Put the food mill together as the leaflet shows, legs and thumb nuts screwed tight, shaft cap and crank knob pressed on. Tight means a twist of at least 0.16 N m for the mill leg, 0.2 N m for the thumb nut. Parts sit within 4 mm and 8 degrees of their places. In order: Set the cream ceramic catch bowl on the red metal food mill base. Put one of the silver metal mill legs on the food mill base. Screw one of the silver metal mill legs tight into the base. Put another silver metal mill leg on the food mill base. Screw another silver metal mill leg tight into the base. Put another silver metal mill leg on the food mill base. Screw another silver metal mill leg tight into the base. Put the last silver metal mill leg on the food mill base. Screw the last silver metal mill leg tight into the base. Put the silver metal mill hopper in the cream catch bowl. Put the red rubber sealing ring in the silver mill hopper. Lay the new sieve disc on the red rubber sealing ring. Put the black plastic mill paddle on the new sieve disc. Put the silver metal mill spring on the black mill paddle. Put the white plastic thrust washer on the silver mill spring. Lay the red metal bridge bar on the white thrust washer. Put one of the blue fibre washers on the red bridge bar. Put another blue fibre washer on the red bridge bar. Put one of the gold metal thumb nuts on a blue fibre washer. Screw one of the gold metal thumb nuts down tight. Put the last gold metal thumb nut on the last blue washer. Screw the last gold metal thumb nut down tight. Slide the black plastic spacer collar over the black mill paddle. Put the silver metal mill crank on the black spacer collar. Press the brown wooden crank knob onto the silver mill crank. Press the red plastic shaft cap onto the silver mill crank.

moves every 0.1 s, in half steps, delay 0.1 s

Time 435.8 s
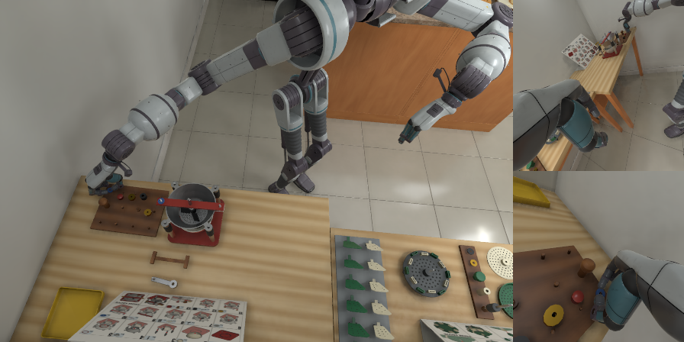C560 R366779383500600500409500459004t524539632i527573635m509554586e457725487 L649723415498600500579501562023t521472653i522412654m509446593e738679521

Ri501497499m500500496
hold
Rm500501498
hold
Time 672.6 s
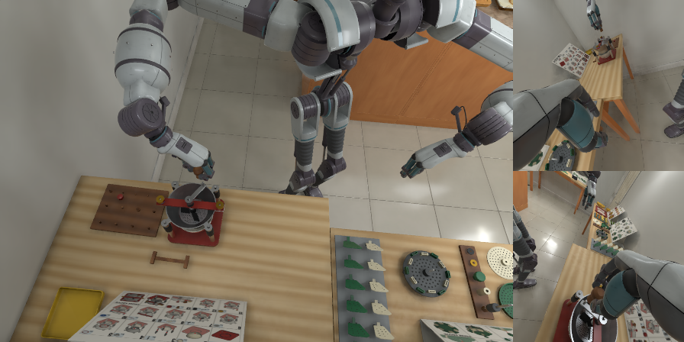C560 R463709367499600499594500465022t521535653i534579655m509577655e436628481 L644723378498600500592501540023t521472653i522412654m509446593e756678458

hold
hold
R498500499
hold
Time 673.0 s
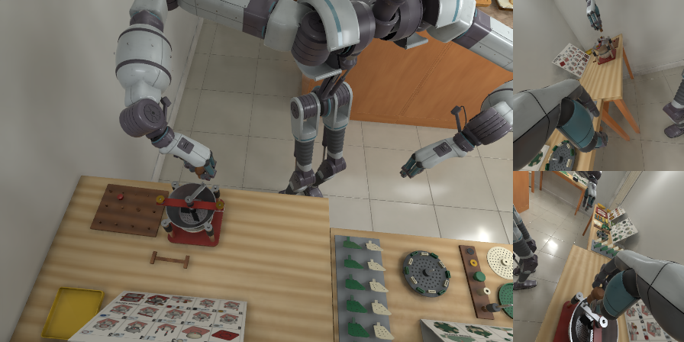C560 R463709367500600500594500465022t521535653i534579655m509577655e436629481 L644723378498600500592501540023t521472653i522412654m509446593e756678458

hold
R502514501493500506500
R504528501489500511500
R505532504489500511500t501514496
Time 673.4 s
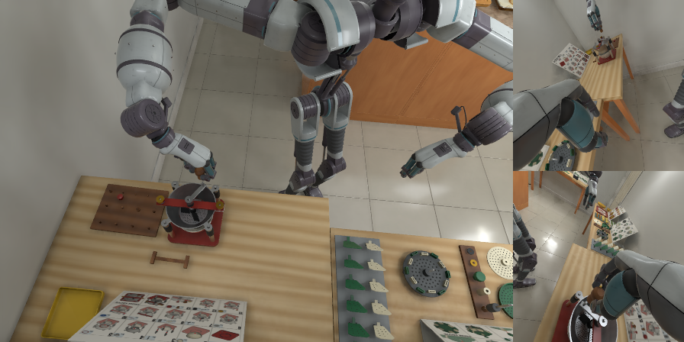C560 R463711367497600496594502465022t521535653i534579655m509577655e436629482 L644723378498600500592501540023t521472653i522412654m509446593e756678458

R503524503493498506500t501516496i499493498m499492497
R499514502t501518496i498492498m499491497
Rt501516496i499493498m499492497
Rt501513497i499494499m500493498
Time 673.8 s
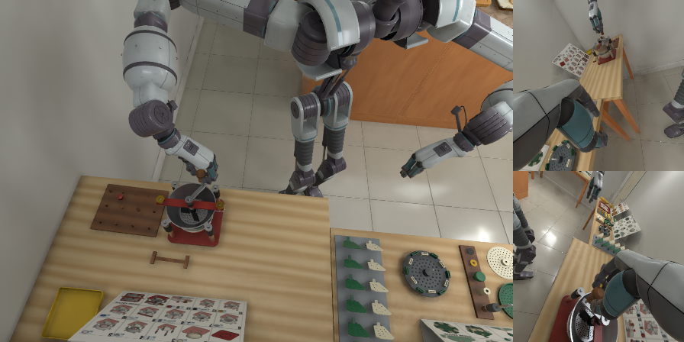C560 R464715367494600494594503465022t521535653i534579655m509577655e436630483 L644723378498600500592501540023t521472653i522412654m509446593e756678458

Ri499494498m500493497
hold
R502502501
R502506501498502499500
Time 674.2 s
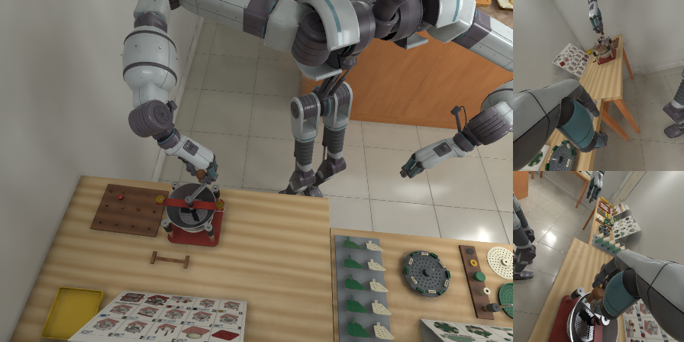C560 R464715367494600493594503465022t521535653i534579654m509577655e436630483 L644723378498600500592501540023t521472653i522412654m509446593e756678458

R500510500
R499510502
R500510500
R500510500
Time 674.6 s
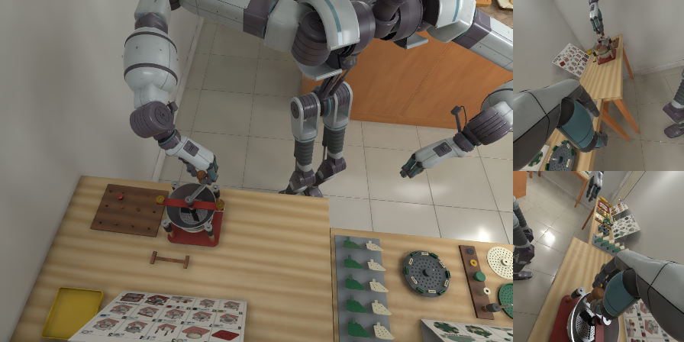C560 R464717367494600493593503465022t521535653i534579654m509577655e436630484 L644723378498600500592501540023t521472653i522412654m509446593e756678458

R498512499
R498512499
R498512499
R500512500
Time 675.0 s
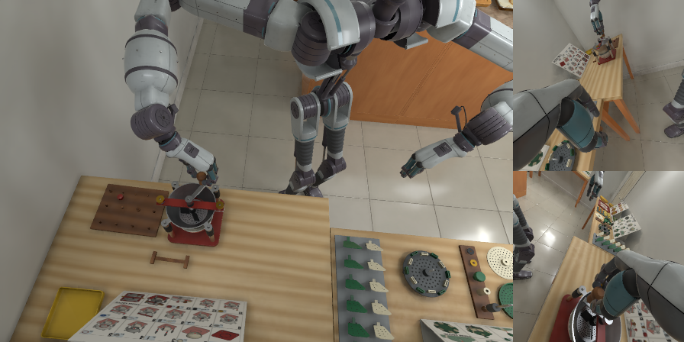C560 R464719367494600493594503465022t521535653i534579654m509577655e436631483 L644723378498600500592501540023t521472653i522412654m509446593e756678458

R500510500
R501510498
R498510499
R500512500
